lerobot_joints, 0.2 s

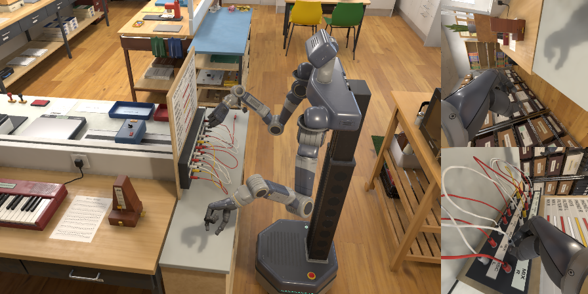R joints 21 27 -15 102 46 -85 -95, 555 -153 172, 71 -2 -71, 3 100 0, 1, tips 15 35 125, 16 58 126, 6 44 73, -10 40 65, -21 39 59. L joints 77 33 -32 103 32 -75 -69, 446 561 189, 25 66 -71, -93 36 0, 13, tips 15 -27 125, 15 -67 125, 6 -43 74, -10 -40 66, -22 -39 59. Torso joints 664. Base. Camera 316 1390 1222, 9 -79 -61, -99 -11 -1
{"right_j1.pos": 21.1, "right_j2.pos": 27.2, "right_j3.pos": -15.0, "right_j4.pos": 101.9, "right_j5.pos": 46.4, "right_j6.pos": -84.8, "right_j7.pos": -94.8, "right_grip.pos": 1, "right_thumb_x.pos": 14.7, "right_thumb_y.pos": 34.6, "right_thumb_z.pos": 124.6, "right_index_x.pos": 15.7, "right_index_y.pos": 58.0, "right_index_z.pos": 125.6, "right_middle_x.pos": 6.5, "right_middle_y.pos": 43.9, "right_middle_z.pos": 73.3, "right_ring_x.pos": -9.8, "right_ring_y.pos": 40.3, "right_ring_z.pos": 65.2, "right_little_x.pos": -21.3, "right_little_y.pos": 39.2, "right_little_z.pos": 58.5, "left_j1.pos": 76.5, "left_j2.pos": 32.5, "left_j3.pos": -32.0, "left_j4.pos": 103.0, "left_j5.pos": 32.3, "left_j6.pos": -74.6, "left_j7.pos": -68.6, "left_grip.pos": 14, "left_thumb_x.pos": 15.4, "left_thumb_y.pos": -26.9, "left_thumb_z.pos": 124.5, "left_index_x.pos": 15.4, "left_index_y.pos": -66.5, "left_index_z.pos": 125.2, "left_middle_x.pos": 6.2, "left_middle_y.pos": -43.4, "left_middle_z.pos": 74.0, "left_ring_x.pos": -10.0, "left_ring_y.pos": -40.0, "left_ring_z.pos": 65.9, "left_little_x.pos": -21.7, "left_little_y.pos": -39.2, "left_little_z.pos": 59.2, "t1.pos": 664.5, "forward.pos": 0.0, "left.pos": 0.0, "turn_left.pos": 0.0}

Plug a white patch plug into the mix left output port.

{"right_j1.pos": 21.1, "right_j2.pos": 27.3, "right_j3.pos": -15.0, "right_j4.pos": 101.9, "right_j5.pos": 46.4, "right_j6.pos": -84.8, "right_j7.pos": -94.8, "right_grip.pos": 0, "right_thumb_x.pos": 18.6, "right_thumb_y.pos": 66.1, "right_thumb_z.pos": 109.7, "right_index_x.pos": 21.7, "right_index_y.pos": 27.4, "right_index_z.pos": 109.7, "right_middle_x.pos": 6.5, "right_middle_y.pos": 43.9, "right_middle_z.pos": 70.3, "right_ring_x.pos": -9.8, "right_ring_y.pos": 40.0, "right_ring_z.pos": 62.2, "right_little_x.pos": -20.3, "right_little_y.pos": 39.6, "right_little_z.pos": 55.5, "left_j1.pos": 76.5, "left_j2.pos": 32.5, "left_j3.pos": -32.0, "left_j4.pos": 103.0, "left_j5.pos": 32.3, "left_j6.pos": -74.6, "left_j7.pos": -68.6, "left_grip.pos": 13, "left_thumb_x.pos": 15.5, "left_thumb_y.pos": -26.8, "left_thumb_z.pos": 124.5, "left_index_x.pos": 15.3, "left_index_y.pos": -66.0, "left_index_z.pos": 125.1, "left_middle_x.pos": 5.8, "left_middle_y.pos": -42.9, "left_middle_z.pos": 73.5, "left_ring_x.pos": -10.1, "left_ring_y.pos": -40.0, "left_ring_z.pos": 66.0, "left_little_x.pos": -21.7, "left_little_y.pos": -39.5, "left_little_z.pos": 59.3, "t1.pos": 664.5, "forward.pos": 0.1, "left.pos": 0.0, "turn_left.pos": 0.0}
